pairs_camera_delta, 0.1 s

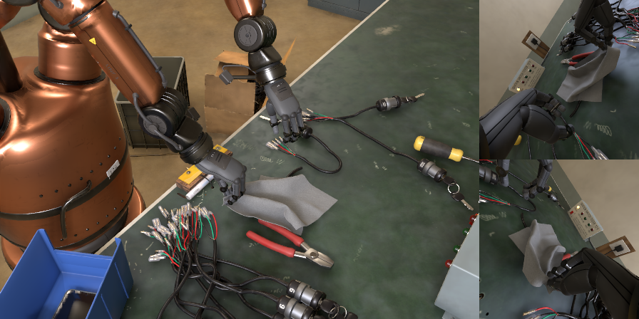R -16 66 941, 6 73 69, 95 17 -26, 0, tips 12 31 105, 21 39 104, 3 40 106, -10 38 102. L 89 -53 1030, 6 73 68, -54 -55 64, 26, tips 12 -20 105, 18 -59 105, 3 -58 105, -10 -59 102. Camera 755, -5 -72 -69

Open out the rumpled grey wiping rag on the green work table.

R: position x=+0 y=+1 z=-2 rotation rx=+0.0 ry=+0.0 rz=-0.3 thumb thumb_x=+2 thumb_y=+19 thumb_z=-8 index index_x=-5 index_y=-9 index_z=-4 middle middle_x=+1 middle_y=-7 middle_z=-4 ring ring_x=+0 ring_y=+0 ring_z=+0 | L: position x=-2 y=+4 z=-1 rotation rx=+0.0 ry=-0.6 rz=-0.5 grip=+1 thumb thumb_x=+0 thumb_y=+0 thumb_z=+0 index index_x=+0 index_y=+0 index_z=+1 middle middle_x=+0 middle_y=+0 middle_z=+0 ring ring_x=+0 ring_y=-1 ring_z=+0
